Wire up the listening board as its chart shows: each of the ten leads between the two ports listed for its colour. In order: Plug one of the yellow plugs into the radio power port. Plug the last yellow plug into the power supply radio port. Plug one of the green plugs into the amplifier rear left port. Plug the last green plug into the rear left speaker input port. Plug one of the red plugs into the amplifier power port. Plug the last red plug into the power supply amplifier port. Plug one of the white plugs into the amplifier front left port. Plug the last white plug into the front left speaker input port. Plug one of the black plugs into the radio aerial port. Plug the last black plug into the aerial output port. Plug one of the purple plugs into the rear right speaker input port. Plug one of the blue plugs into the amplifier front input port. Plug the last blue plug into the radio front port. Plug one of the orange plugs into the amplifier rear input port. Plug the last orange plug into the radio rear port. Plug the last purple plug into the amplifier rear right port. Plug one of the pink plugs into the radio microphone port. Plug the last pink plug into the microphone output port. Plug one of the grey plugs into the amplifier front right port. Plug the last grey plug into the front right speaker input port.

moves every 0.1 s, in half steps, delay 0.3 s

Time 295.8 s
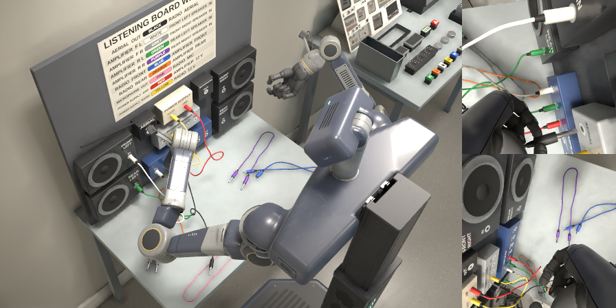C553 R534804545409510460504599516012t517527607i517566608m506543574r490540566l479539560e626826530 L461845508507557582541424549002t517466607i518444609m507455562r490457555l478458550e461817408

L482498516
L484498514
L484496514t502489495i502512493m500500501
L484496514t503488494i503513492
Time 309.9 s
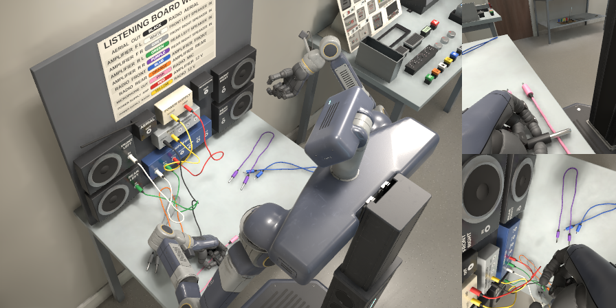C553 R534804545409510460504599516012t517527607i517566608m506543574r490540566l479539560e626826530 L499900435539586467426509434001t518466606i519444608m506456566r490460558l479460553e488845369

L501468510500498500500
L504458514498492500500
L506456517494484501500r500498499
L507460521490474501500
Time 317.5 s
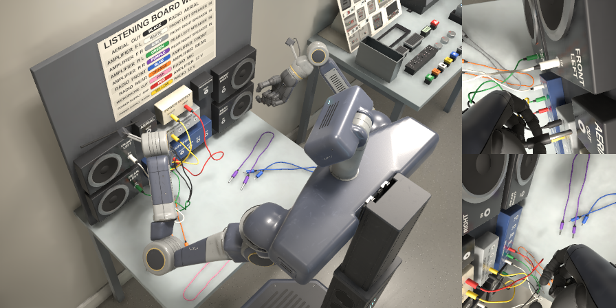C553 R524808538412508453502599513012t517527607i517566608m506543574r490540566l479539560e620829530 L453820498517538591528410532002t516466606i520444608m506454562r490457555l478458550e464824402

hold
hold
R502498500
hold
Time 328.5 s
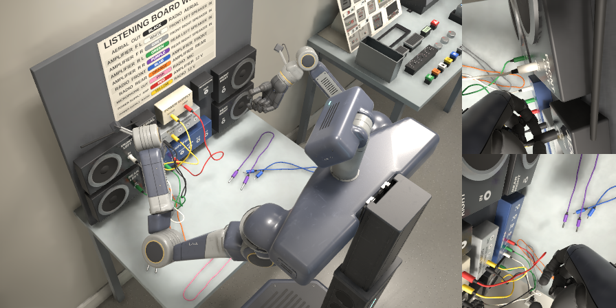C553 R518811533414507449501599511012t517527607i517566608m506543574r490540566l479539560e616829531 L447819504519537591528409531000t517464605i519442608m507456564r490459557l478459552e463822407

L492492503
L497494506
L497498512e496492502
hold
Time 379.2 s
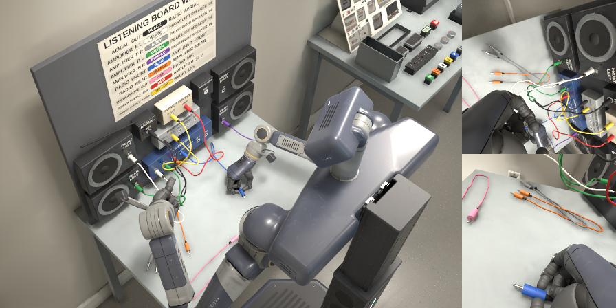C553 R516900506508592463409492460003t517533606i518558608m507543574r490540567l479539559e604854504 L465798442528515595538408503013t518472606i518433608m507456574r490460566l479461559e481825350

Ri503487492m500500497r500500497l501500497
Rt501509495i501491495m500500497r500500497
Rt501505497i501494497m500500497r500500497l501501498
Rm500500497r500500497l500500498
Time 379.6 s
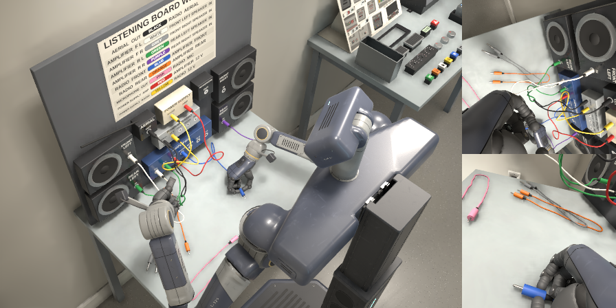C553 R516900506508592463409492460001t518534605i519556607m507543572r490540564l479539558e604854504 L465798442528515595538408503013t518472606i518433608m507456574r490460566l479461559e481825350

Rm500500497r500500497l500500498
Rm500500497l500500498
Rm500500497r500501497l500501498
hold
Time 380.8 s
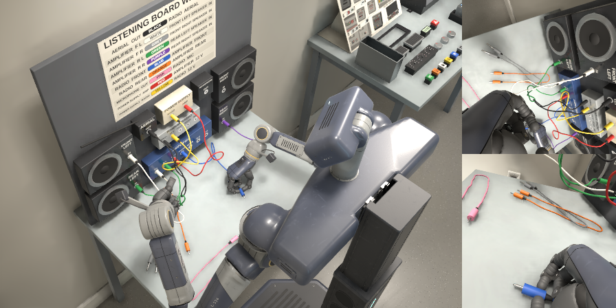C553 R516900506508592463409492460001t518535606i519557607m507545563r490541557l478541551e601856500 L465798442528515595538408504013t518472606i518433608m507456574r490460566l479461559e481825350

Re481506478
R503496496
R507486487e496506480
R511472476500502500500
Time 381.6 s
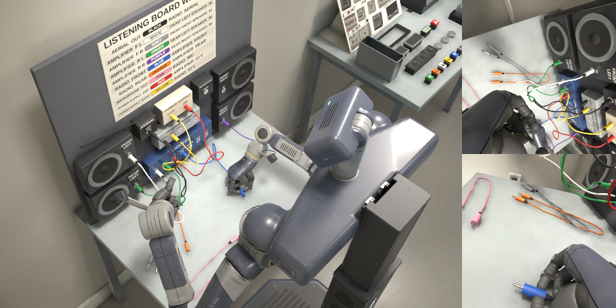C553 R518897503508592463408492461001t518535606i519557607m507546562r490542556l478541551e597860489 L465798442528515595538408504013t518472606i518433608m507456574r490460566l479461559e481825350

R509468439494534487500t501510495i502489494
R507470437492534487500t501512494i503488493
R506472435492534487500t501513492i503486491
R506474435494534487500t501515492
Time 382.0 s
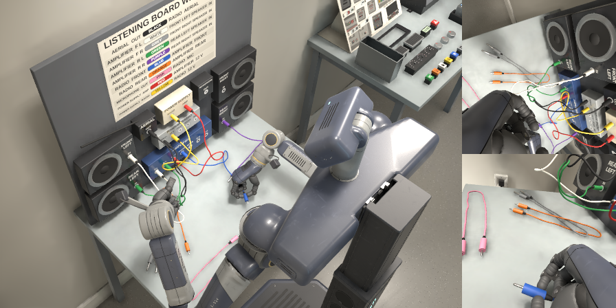C553 R520889491506591459402497479001t518535605i519557607m507546562r490543556l478542551e602862476 L465798442528515595538408503013t518472606i518433608m507456574r490460566l479461559e481825350

R506476435495534489500
R504476433493534489500t501517490i503483490
R504478433492534487500
R504478433494534487500
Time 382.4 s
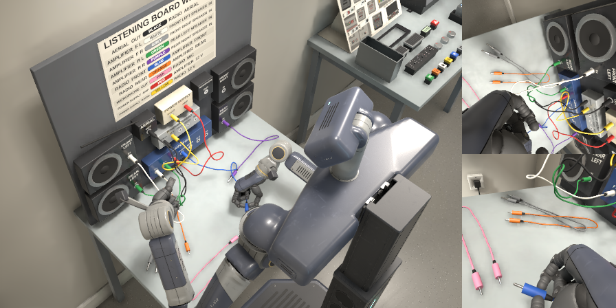C553 R521883477504588453400507505001t518535605i519556607m507546562r490543556l478541551e607861463 L465798442528515595538408503013t518472606i518433608m507456574r490460566l479461559e481825350

R504478433495534489500
R502476433495534489500e520492481
R502470435494536487500
R504464445492536487500
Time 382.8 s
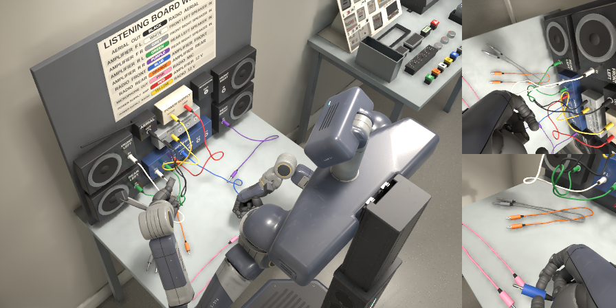C553 R522878462500586449406517530001t517535606i519556608m507546562r490543556l478541551e613859455 L465798442528515595538408503013t518472606i518433608m507456574r490460566l479461559e481825350

R504452463493534489500
R507446487493532489500
R509450521489532489500
R510458547483532492500
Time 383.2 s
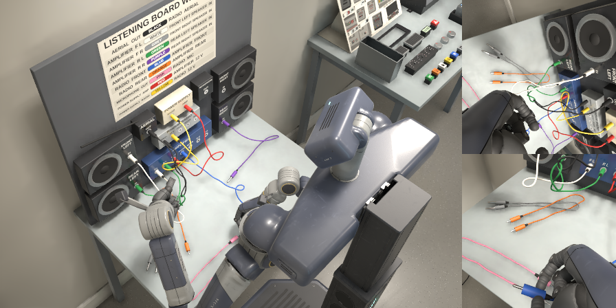C553 R522870447493584446421529554001t517535606i519556608m507546562r490543556l478541551e613860458 L465798442528515595538408503013t518472606i518433608m507456574r490460566l479461559e481825350

R509462557479532496500
R507466560480530498500t502515491i502485491
R507470562480530498500t501510494i501489494l500501499e493498525
R506472564480530498500t501508496i501492496e495498527
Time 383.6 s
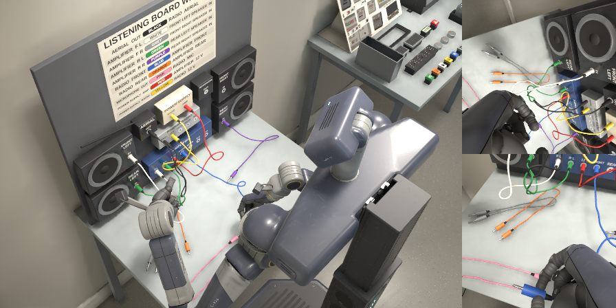C553 R522859453484579441439539569001t517535606i519556608m507546562r490543556l478541551e604862475 L465799443528515595538408504013t518472606i518433608m507456574r490460566l479461559e481825350

R506474566480532500500e496498531
R506472564478532501500e494496535
R508472564478530499500e492494537
R506472564480530498500
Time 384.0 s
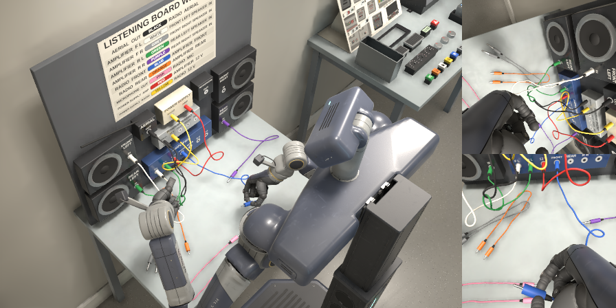C553 R523852466470570435456551574001t517535606i519556608m507546562r490543555l478542550e603861480 L465798442528515595538408503013t518472606i518433608m507456574r490460566l479461559e481825350

R503474562480530498500
R501474562480532500500
R498474565480532500500
R494476565480530498500
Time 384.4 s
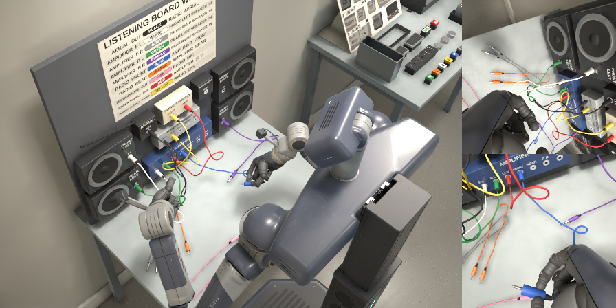C553 R523847478457560433472561574001t517534606i520556608m507546562r490543555l478542550e602860486 L465798442528515595538408503013t518472606i518433608m507456574r490460566l479461559e481825350

R490480564480530498500
R483482562480532500500
R477484559480532500500
R471486558480532500500
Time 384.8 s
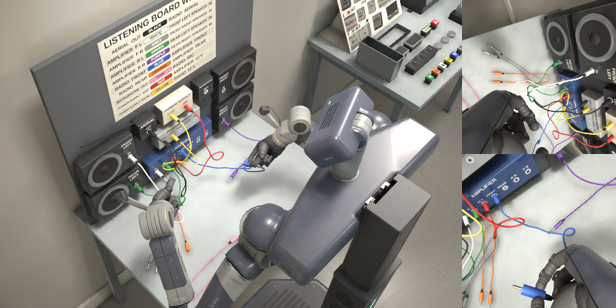C553 R521841493441550437490573568001t517534606i520556608m507546562r490543555l478542550e599858495 L465798442528515595538408503013t518472606i518433608m507456574r490460566l479461559e481825350

R464492557480532500500t502509495i501491495l500499501
R460496553480532500500e481484530
R455500546480530498500t502511494i501490494e481484526
R451504542480530498500t502513493i502488493e476484521
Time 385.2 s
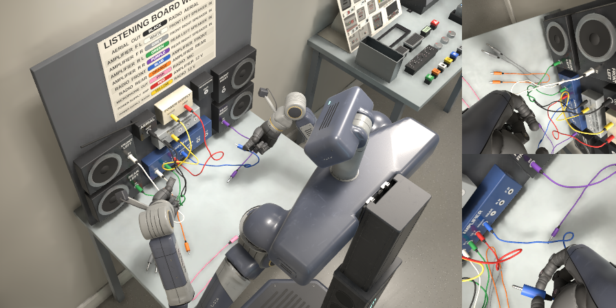C553 R515837506427541445505583556001t517534606i520556608m507546562r490543555l478542550e596855502 L465798442528515595538408503013t518472606i518433608m507456574r490460566l479461559e481825350

R446506537480532500500t502514492i502487492
R440508533482532500500t502516491i503485491
R429510529486524500500t502517490i503484490
R420514524490516501500
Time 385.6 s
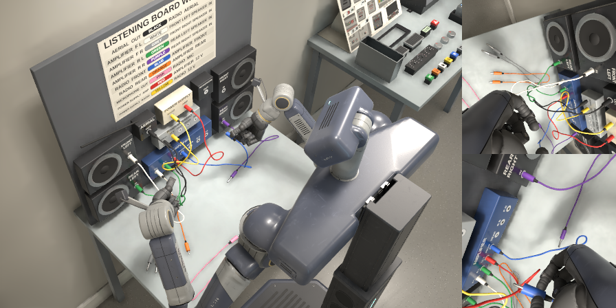C553 R504837517416535457517590540001t518535606i518556608m507546562r490543555l478542551e591851508 L465798442528515595538408504013t518472606i518433608m507456574r490460566l479461559e481825350

R412516507i503484489
R412518488
R426516475
R448512470
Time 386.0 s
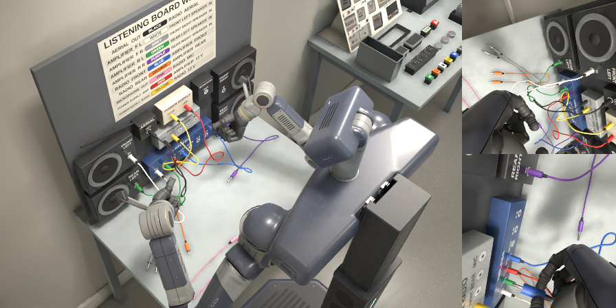C553 R488840524410531469523594525001t518535606i519556608m507546562r490543555l478542551e583848511 L465798442528515595538408504013t518472606i518433608m507456574r490460566l479461559e481825350

R476506481t502518490i504483489
Rt501516491i503485490l501500500
R504498500t501511495i503489494l501501499
Rt501508496i502491495
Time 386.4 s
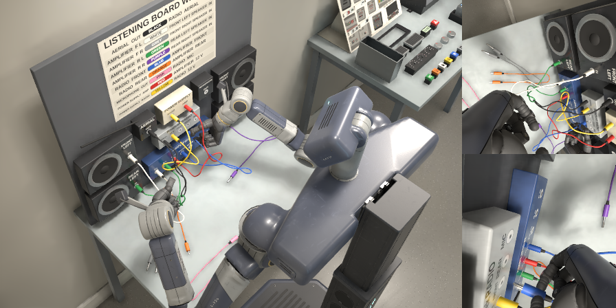C553 R471843520410530470523594525001t518535606i519556608m507546562r490543555l478542551e574844511 L465798442528515595538408504013t518472606i518433608m507456574r490460566l479461559e481825350

hold
hold
hold
hold
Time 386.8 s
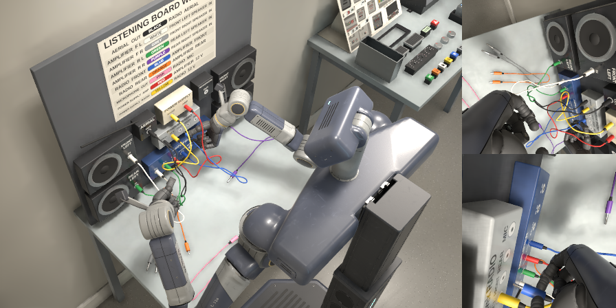C553 R470843519409530470523594525001t518534606i519556608m507546562r490543555l478542550e573844511 L465798442528515595538408503013t518472606i518433608m507456574r490460566l479461559e481825350

hold
hold
hold
hold
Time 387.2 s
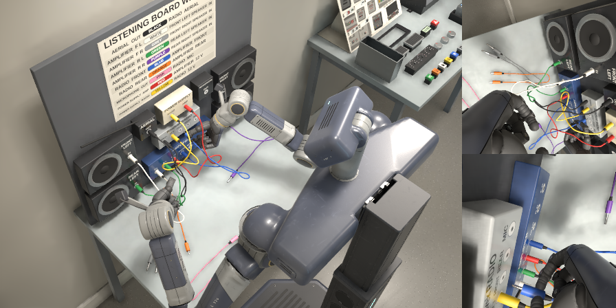C553 R470843519409530470523594525001t518534606i520556608m507546562r490543555l478542550e573844511 L465798442528515595538408503013t518472606i518433608m507456574r490460566l479461559e481825350

hold
hold
hold
hold
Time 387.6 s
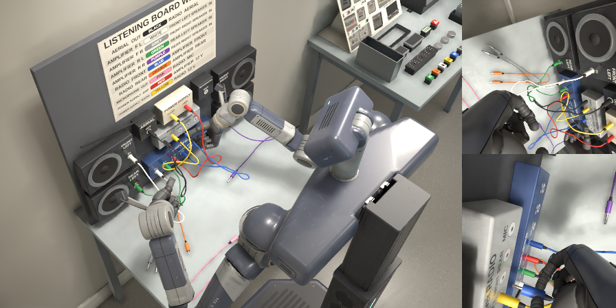C553 R470843519409530470523594525001t518534606i520556608m507546562r490543555l478542550e573844511 L465798442528515595538408503013t518472606i518433608m507456574r490460566l479461559e481825350

hold
hold
R497504504501506488500
R491506507503510477500
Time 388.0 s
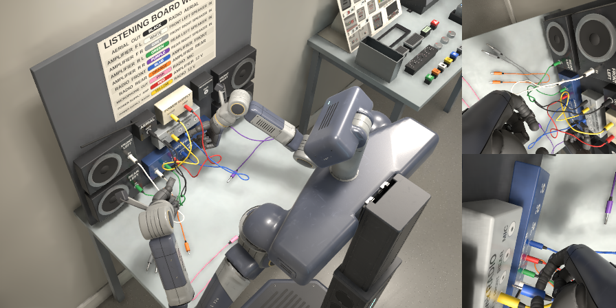C553 R470843519409530470523594525001t518534606i520556608m507546562r490543555l478542550e573844511 L465798442528515595538408503013t518472606i518433608m507456574r490460566l479461559e481825350

R491502507502506484500
R493500507501502494500
R493500509
R493498511
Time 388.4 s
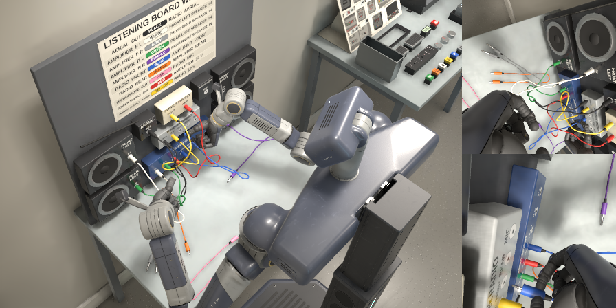C553 R469845520411538474532591525001t518534606i520556608m507546562r490543555l478542550e569841512 L465798442528515595538408503013t518472606i518433608m507456574r490460566l479461559e481825350

R499496510
R503496508
R505496509500502500500
R505494509t501510495i501490494l500499501
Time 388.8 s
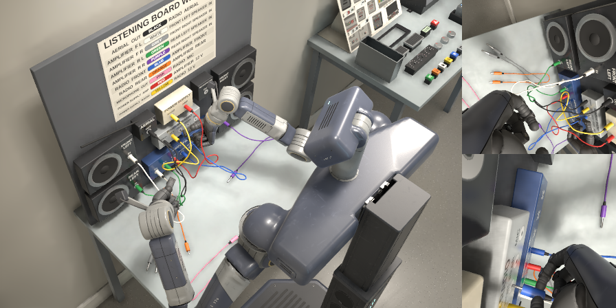C553 R467845522412541475535590525001t518534606i520556608m507546562r490543555l478542550e567839513 L465798442528515595538408503013t518472606i518433608m507456574r490460566l479461559e481825350

R505496507500502502500t502512494i501488493
R500498504t502514493i501487492
R493496507t502515492i501485491
R487494512t503517490i502483489
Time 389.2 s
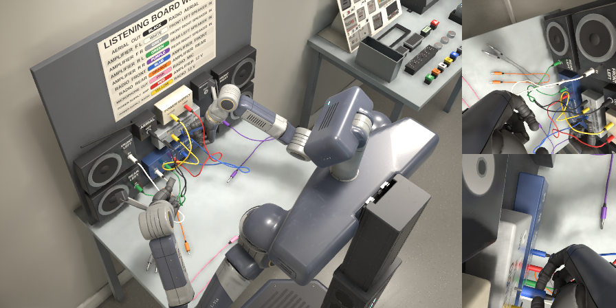C553 R468844524412541475535590525002t517534606i520556608m507546562r490543555l478542551e567838514 L465798442528515595538408503013t518472606i518433608m507456574r490460566l479461559e481825350

R488494514t504518489i503482488
R490494513
R488494518t504518490
R488494518
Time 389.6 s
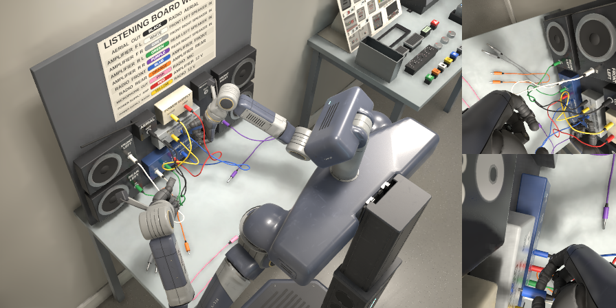C553 R466844525412541475535590525001t516535606i519556609m507546562r490543555l478542551e566837514 L465798442528515595538408503013t518472606i518433608m507456574r490460566l479461559e481825350

R490496515
hold
hold
hold
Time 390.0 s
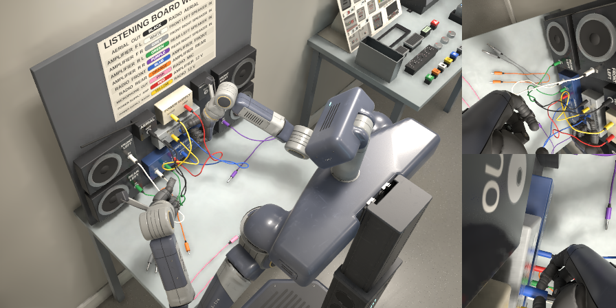C553 R465844526412541475535590524001t515535606i518557609m507546562r490543555l478542551e565836514 L465798442528515595538408503013t518472606i518433608m507456574r490460566l479461559e481825350

hold
R497496506
R500498504
R506498499
R508500497
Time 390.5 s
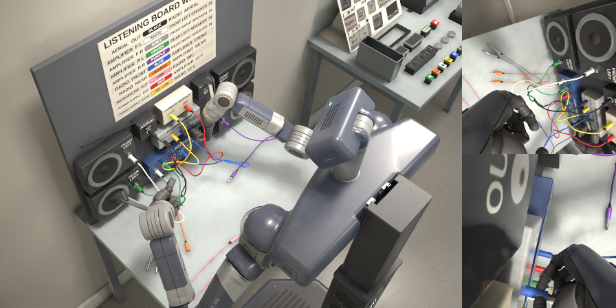C553 R465844526412541475535590524001t515535606i518557609m507546562r490543555l478542551e565836514 L465798442528515595538408503013t518472606i518433608m507456574r490460566l479461559e481825350

R508500497
hold
R506498497
hold
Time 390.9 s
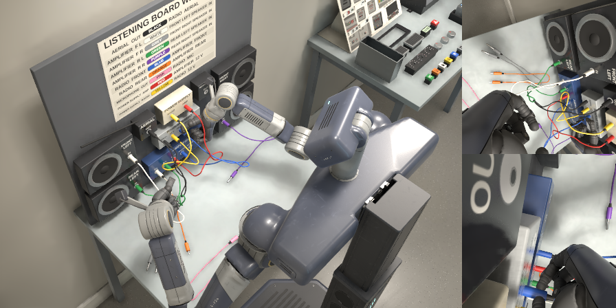C553 R465844526412540476534591525001t516535606i518556609m507546562r490543555l478542551e566837514 L465799443528515595538408504013t518472606i518433608m507456574r490460566l479461559e481825350

L502502502500500498500
Rt503513493i503488492m500499503r500499502l501500501 L491524513499502490500
Rt501502498i500501497m500499506r500498506l501498505 L481550526500504482500
Rt500495500i499509499m500498508r500498509 L472564534501504476500
R506498499t500494500i499511500l501498506 L470570536501504474500
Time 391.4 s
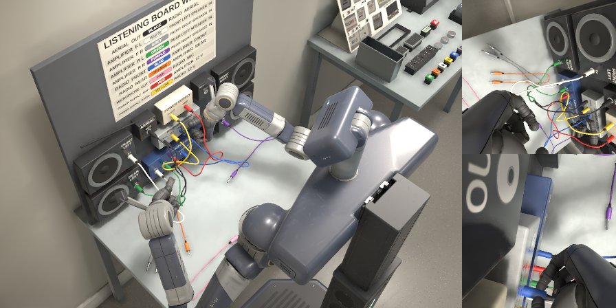C553 R465844525412540476534591525001t517535607i518556609m507545563r490543556l478542551e566837514 L464799443529515595536407504013t518472606i518433608m507456574r490460566l479461559e481826351

R517494506t500492501i499509501m499500502r500499505 L470572538499504472500
R530490513t500496500i499503500m499500504r500500502 L468572538499504472500e497520527
R546486517502498502500t500499500l500500501 L468572538499502474500e495514527
R558482513504494502500i500499500m500500503 L470572536499502474500e494514531
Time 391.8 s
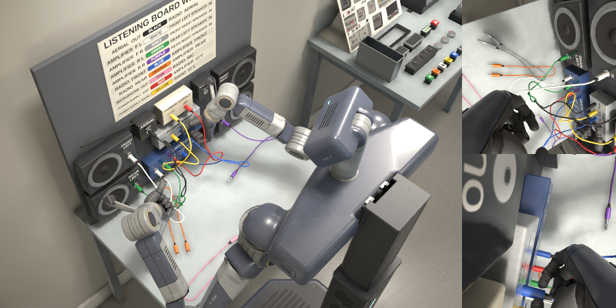C553 R466844525412540476535590525008t517531606i518564608m507543570r490540564l479539557e566837514 L459812449534509594521402502013t518472606i518433608m507456574r490460566l479461559e483833356

R563478503509484507500 L474568535499504476500e490510531
R561478489516476512500 L476558531499502478500
R555480471518472514500 L486534518500500486500
R550480460518470512500e541524489 L497510504500500496500
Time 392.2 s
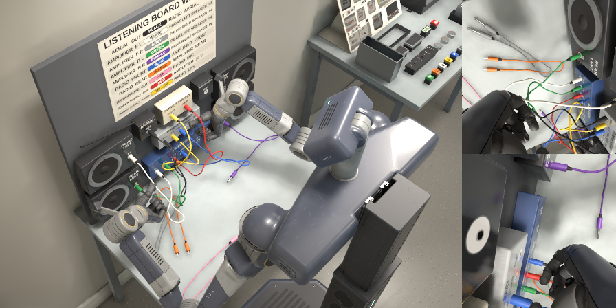C553 R475841528412540475533590527013t517527607i517567608m506543574r490540566l479539559e571840515 L452828457538502593500400502013t518472606i518433608m507456574r490460566l479461559e482837363

R544482450518470512500e537522488
R540484447518470514500e532522482
R534486444518470514500
R529486442518470514500
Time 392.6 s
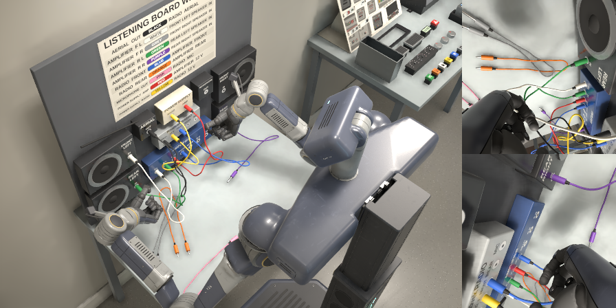C553 R487837523415536462518588543013t517527607i517567608m506543574r490540566l479539559e581846513 L448836462539497592489401501013t518472606i518433608m507456574r490460566l479461559e480838367

R527488440518470514500
R527488438520470512500
R525488439520470512500
R525488439518470514500
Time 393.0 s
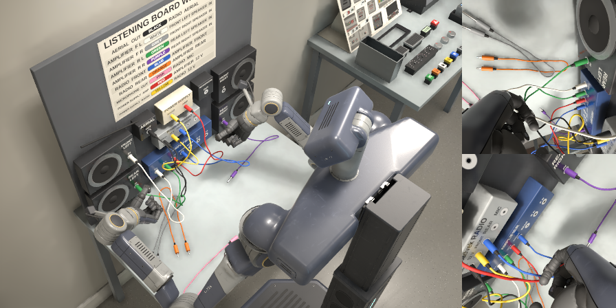C553 R495833508422533447495581558013t517527607i517567608m506543574r490540566l479539559e589852506 L448836462539497592489401502013t518472606i518433608m507456574r490460566l479461559e480838367

R525490439518470514500
R525490441518470514500
R523490439518470514500e516510482
R523494437518470514500e516508482
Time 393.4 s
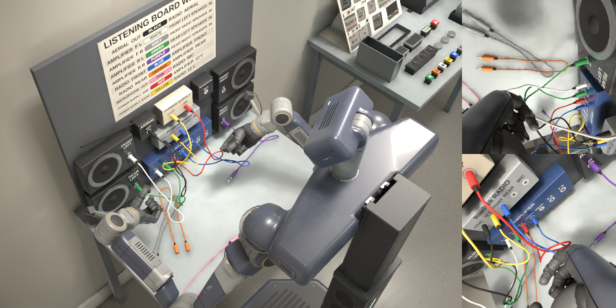C553 R500831496431535437476572565013t517527607i517567608m506543574r490540566l479539559e591854502 L448836462539497592489401502013t518472606i518433608m507456574r490460566l479461559e480837367

R521498437518470512500e515510474
R517504438518472512500e514512468
R512512436518470514500
R509518437518470514500
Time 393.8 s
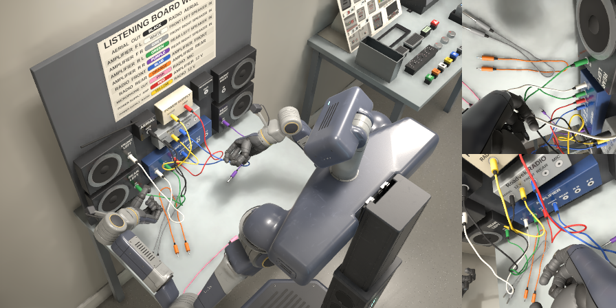C553 R506830480444538426452557566013t517527607i517567608m506543574r490540566l479539559e596857496 L448836462539497592489401502013t518472606i518433608m507456574r490460566l479461559e480837367

R503526441518470514500
R498534446518472514500
R492542451518472514500
R489546455518470514500
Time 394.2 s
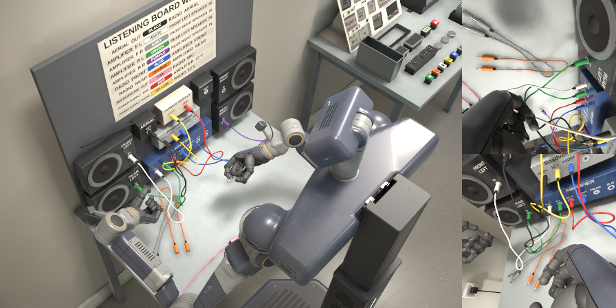C553 R508832468456543421435545561013t517527607i517567608m506543574r490540566l479539559e598860489 L448836462539497592489401502013t518472606i518433608m507456574r490460566l479461559e480837367

R485550461520470514500
R484552466520472514500
R480554470518472514500
R479554474518472514500
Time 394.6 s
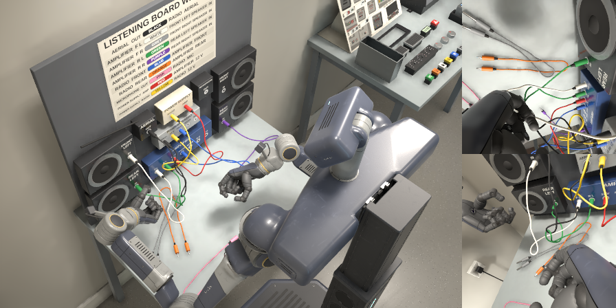C553 R507841457469550419418529549013t517527607i517567608m506543574r490540566l479539559e603862478 L448836461539497592489401502013t518472606i518433608m507456574r490460566l479461559e480837367

R477554477518472514500
R477556477520472514500
R475556479520472514500
R473556479518472514500
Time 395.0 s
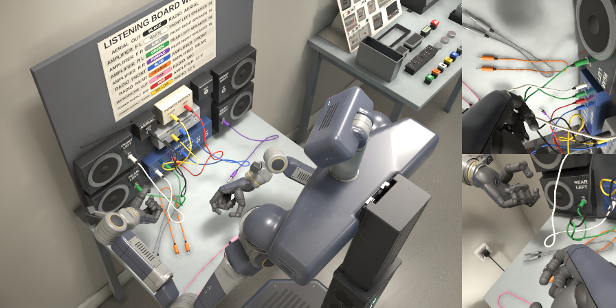C553 R502854450481558421407514533013t517527607i517567608m506543574r490540566l479539559e604862475 L448836462539497592489401502013t518472606i518433608m507456574r490460566l479461559e480837367

R472554481518472514500e471490558
R470554483518470514500e461484563
R465552490518470514500
R462548499520472514500
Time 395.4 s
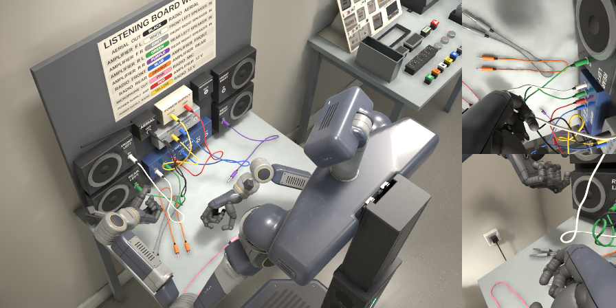C553 R497867445491568427401501513013t517527607i517567608m506543574r490540566l479539559e600861482 L448836462539497592489401502013t518472606i518433608m507456574r490460566l479461559e480837367

R456534515520472514500 L502500500
R453518530518472514500
R456516537516476512500
R464522535511482511500
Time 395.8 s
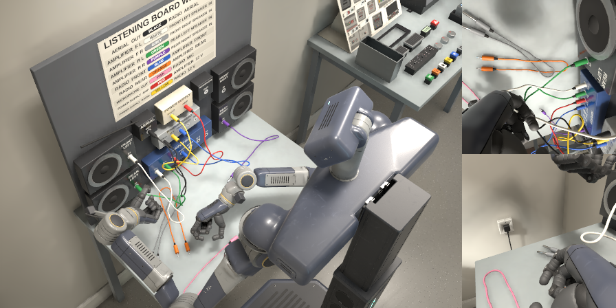C553 R489879443500577437401491489013t517527607i517567608m506543574r490540566l479539559e590857496 L448836462539497592489401502013t518472606i518433608m507456574r490460566l479461559e480837367

R480514520507490507500
R495502507
hold
hold
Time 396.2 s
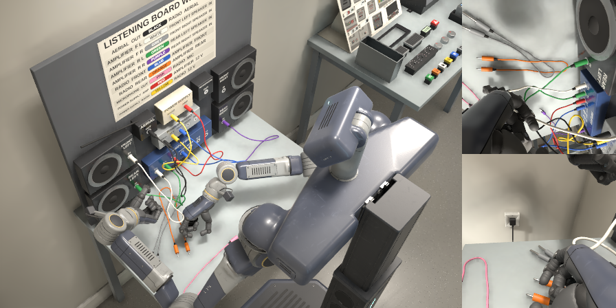C553 R479885451504585447406485469013t517527607i517567608m506543574r490540566l479539559e576849504 L447836462539497592489401502013t518472606i518433608m507456574r490460566l479461559e480837367

hold
hold
R504500500
R504502500
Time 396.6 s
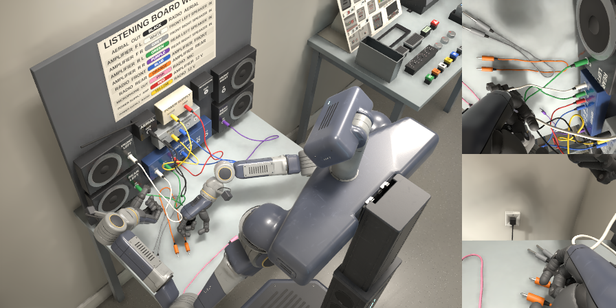C553 R478885451503585447406484468013t517527607i517567608m506543574r490540566l479539559e576849504 L448836462539497592489401502013t518472606i518433608m507456574r490460566l479461559e480837367

hold
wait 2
R487520495
R473540489
R473546489500502500500
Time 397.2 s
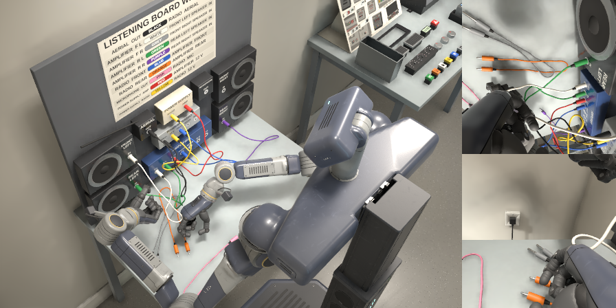C553 R478885451503585447406484468013t517527607i517567608m506543574r490540566l479539559e576850504 L448836462539497592489401502013t518472606i518433608m507456574r490460566l479461559e480837367

R481540494
R492532497500502500500
R498526500
R502520500
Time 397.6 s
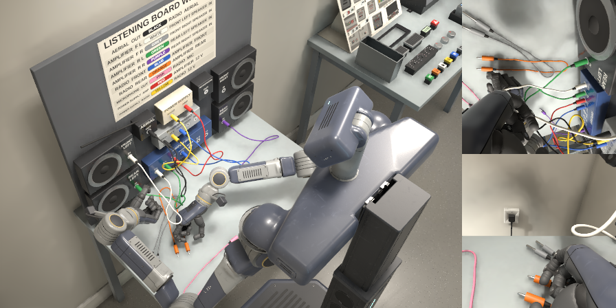C553 R474892450504585447406485469013t517527607i517567608m506543574r490540566l479539559e571849502 L447836462539497592489401502013t518472606i518433608m507456574r490460566l479461559e480837367

R502514500
hold
R502502500
hold
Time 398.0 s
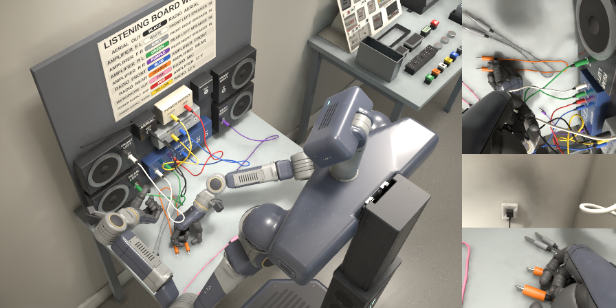C553 R472899449504585447406485469013t517527607i517567608m506543574r490540566l479539559e570849499 L448836462539497592489401502013t518472606i518433608m507456574r490460566l479461559e480837367

hold
hold
Rt500505500i501495500
R502504500
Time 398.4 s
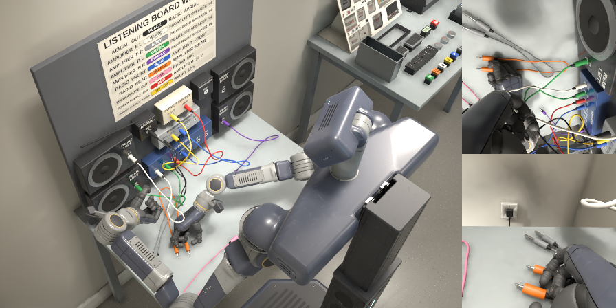C553 R472900449503585447406485469013t518527606i517567608m506543574r490540566l479539559e569849499 L448836462539497592489401502013t518472606i518433608m507456574r490460566l479461559e480837367

Ri501495500
Ri500495500
Ri500495500
Rt499503500i500500499
